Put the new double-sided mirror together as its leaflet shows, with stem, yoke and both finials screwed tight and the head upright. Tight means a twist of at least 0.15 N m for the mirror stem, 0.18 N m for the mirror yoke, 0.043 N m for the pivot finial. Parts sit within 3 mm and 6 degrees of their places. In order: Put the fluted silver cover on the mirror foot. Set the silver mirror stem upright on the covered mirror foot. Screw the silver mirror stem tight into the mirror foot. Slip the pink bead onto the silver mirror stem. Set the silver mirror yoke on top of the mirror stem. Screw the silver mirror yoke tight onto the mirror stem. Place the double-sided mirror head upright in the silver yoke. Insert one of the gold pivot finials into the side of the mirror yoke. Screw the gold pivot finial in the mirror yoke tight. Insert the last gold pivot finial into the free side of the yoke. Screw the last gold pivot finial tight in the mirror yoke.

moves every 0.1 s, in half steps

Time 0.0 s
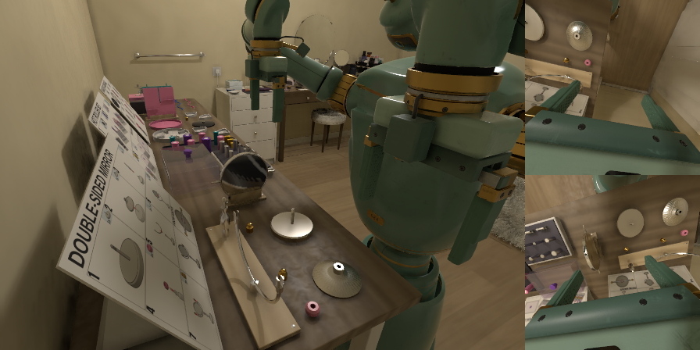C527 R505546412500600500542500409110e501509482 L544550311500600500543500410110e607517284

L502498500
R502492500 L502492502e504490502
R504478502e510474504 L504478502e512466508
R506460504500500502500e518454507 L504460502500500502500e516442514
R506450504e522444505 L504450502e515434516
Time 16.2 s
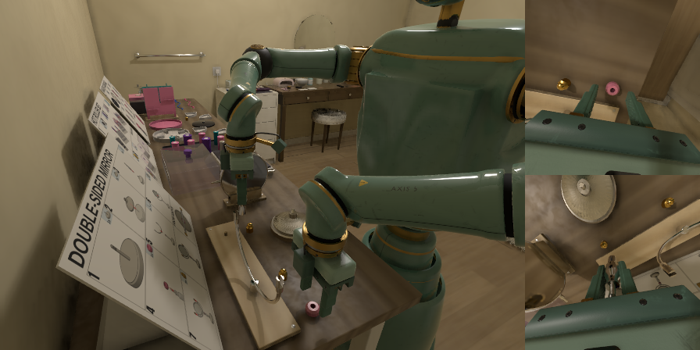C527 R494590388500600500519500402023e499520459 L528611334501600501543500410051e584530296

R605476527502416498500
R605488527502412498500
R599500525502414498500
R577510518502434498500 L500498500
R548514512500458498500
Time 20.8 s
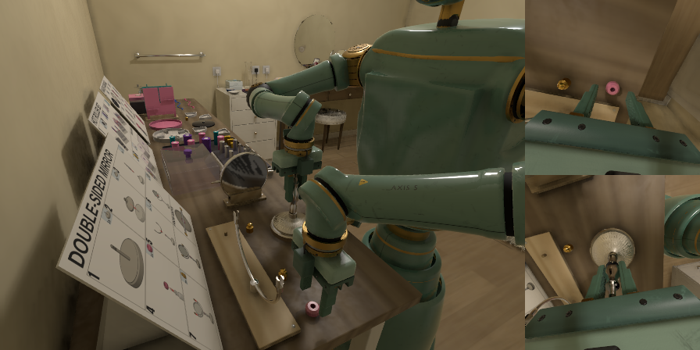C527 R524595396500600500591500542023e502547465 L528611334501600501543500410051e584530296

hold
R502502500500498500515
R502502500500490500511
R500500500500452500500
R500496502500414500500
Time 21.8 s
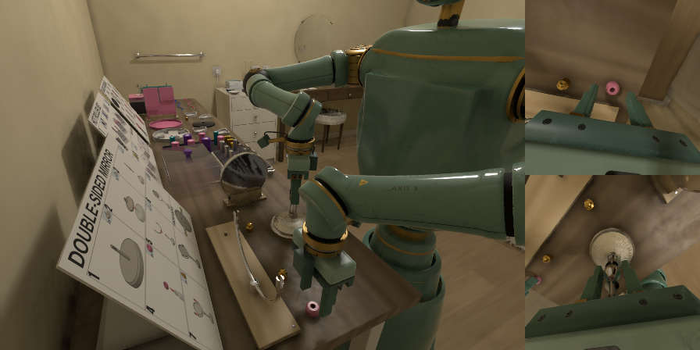C527 R525595396500600500499500600034e500535464 L528611334501600501543500410051e584530296

R502498500500396500500
R502498500500396500500
R500498500500398500500
R500500500500396500500
R500500500500394498500
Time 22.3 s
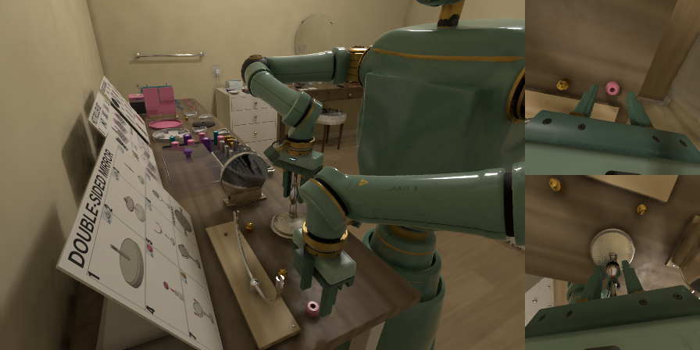C527 R525595396500600500415500552034e499527462 L528611334501600501543500410051e584530296

R500498502500396498500
R500498502498398500500
R502498500498396500500
R502498500500394500500
R500498500500396500500
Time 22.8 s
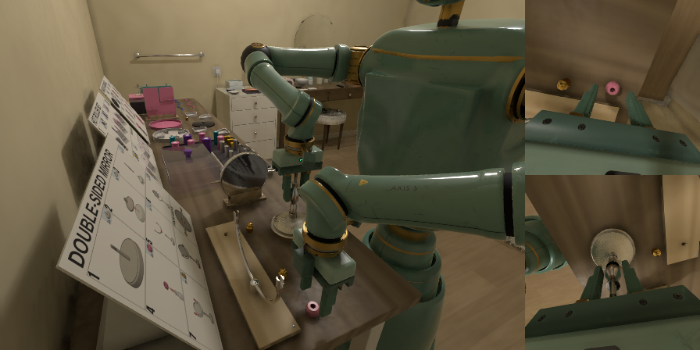C527 R525595396500600500410500456034e499519460 L528611334501600501543500410051e584530296

R500500500500398500500
R502500500500394500500
R502498500500394500500
R500498500500396500500
R500498502500396500500
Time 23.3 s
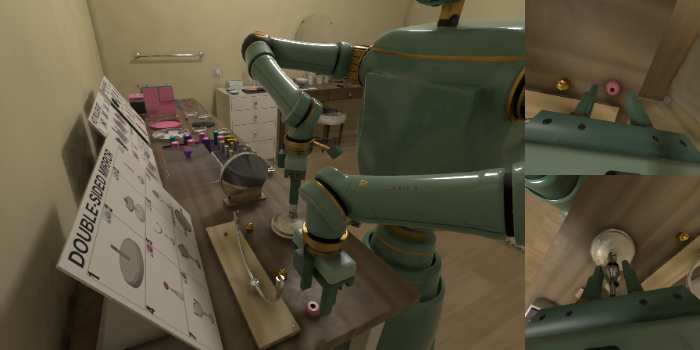C527 R524595396500600500478500402034e500512458 L528611334501600501543500410051e584530296

R500498500500396500500
R502500500500396500500
R502500500500396500500
R500500502502402500500
R500498500500426500500
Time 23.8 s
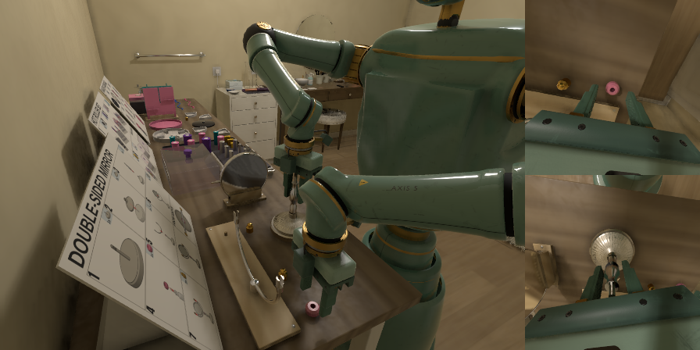C527 R524595396500600500576500435034e501506456 L528611334501600501543500410051e584530296

R502498500500458500500
R500498500500480500500
hold
hold
hold
R502500502500502500466
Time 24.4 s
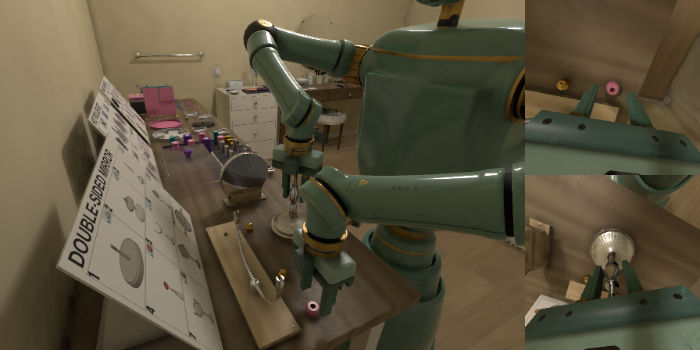C527 R524595396500600500588500452034e501506455 L528611334501600501543500410051e584530296

R500500502500512500500
R500500502500550500500
R500500500500588500500
R500502500500604500500
R500502502500608500500
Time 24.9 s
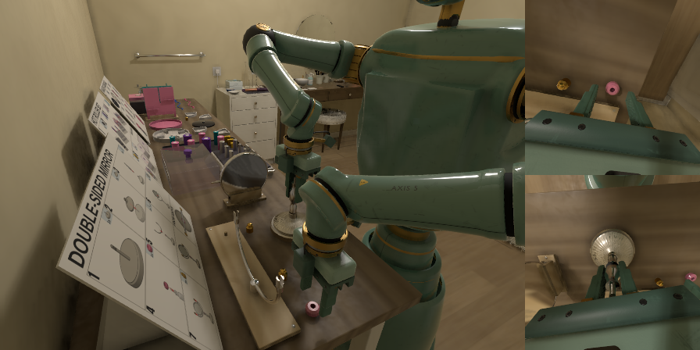C527 R524595396500600500549500413023e501508457 L528611334501600501543500410051e584530296

R500502502500608500500
R502502502500606500500
R502502502500608500500
R502504502500606500500
R502504502500608500500
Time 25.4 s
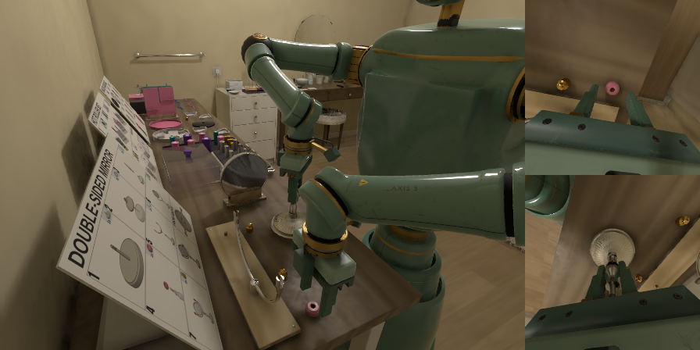C527 R524595396500600500450500413023e499515459 L528611334501600501543500410051e584530296

R502502502500606500500
R502502502500606500500
R502502504500606500500
R502502504500608500500
R502504502500608500500
